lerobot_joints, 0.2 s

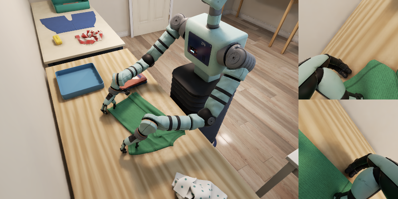R joints 46 13 -22 68 39 -75 36, 616 -98 13, -1 0 -100, 97 26 -1, 45, tips 12 11 104, 17 68 106, 4 68 105. L joints 39 18 -11 74 40 -77 30, 615 201 13, 0 0 -100, -99 15 0, 46, tips 12 -10 104, 18 -68 105, 4 -68 105. Torso joints 264. Base. Camera 784 691 851, -35 -63 -69, -88 48 1
{"right_j1.pos": 45.8, "right_j2.pos": 12.5, "right_j3.pos": -22.3, "right_j4.pos": 68.2, "right_j5.pos": 38.6, "right_j6.pos": -75.0, "right_j7.pos": 36.4, "right_grip.pos": 56, "right_thumb_x.pos": 12.2, "right_thumb_y.pos": 10.7, "right_thumb_z.pos": 104.1, "right_index_x.pos": 17.4, "right_index_y.pos": 68.2, "right_index_z.pos": 105.5, "right_middle_x.pos": 3.5, "right_middle_y.pos": 68.2, "right_middle_z.pos": 104.9, "left_j1.pos": 39.1, "left_j2.pos": 17.6, "left_j3.pos": -11.0, "left_j4.pos": 73.8, "left_j5.pos": 40.3, "left_j6.pos": -77.4, "left_j7.pos": 30.4, "left_grip.pos": 57, "left_thumb_x.pos": 12.3, "left_thumb_y.pos": -9.9, "left_thumb_z.pos": 104.2, "left_index_x.pos": 17.8, "left_index_y.pos": -68.4, "left_index_z.pos": 105.2, "left_middle_x.pos": 3.6, "left_middle_y.pos": -68.2, "left_middle_z.pos": 104.9, "t1.pos": 264.5, "forward.pos": 0.0, "left.pos": 0.0, "turn_left.pos": 0.0}

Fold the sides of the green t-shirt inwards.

{"right_j1.pos": 45.7, "right_j2.pos": 12.5, "right_j3.pos": -22.4, "right_j4.pos": 67.8, "right_j5.pos": 38.3, "right_j6.pos": -74.4, "right_j7.pos": 36.2, "right_grip.pos": 43, "right_thumb_x.pos": 13.2, "right_thumb_y.pos": 15.6, "right_thumb_z.pos": 105.1, "right_index_x.pos": 17.4, "right_index_y.pos": 63.3, "right_index_z.pos": 105.5, "right_middle_x.pos": 3.5, "right_middle_y.pos": 63.3, "right_middle_z.pos": 105.9, "left_j1.pos": 39.0, "left_j2.pos": 17.6, "left_j3.pos": -11.1, "left_j4.pos": 73.5, "left_j5.pos": 40.0, "left_j6.pos": -76.7, "left_j7.pos": 30.2, "left_grip.pos": 44, "left_thumb_x.pos": 13.2, "left_thumb_y.pos": -14.9, "left_thumb_z.pos": 104.3, "left_index_x.pos": 17.8, "left_index_y.pos": -63.5, "left_index_z.pos": 105.2, "left_middle_x.pos": 3.6, "left_middle_y.pos": -63.3, "left_middle_z.pos": 104.9, "t1.pos": 264.2, "forward.pos": 0.0, "left.pos": 0.0, "turn_left.pos": 0.0}
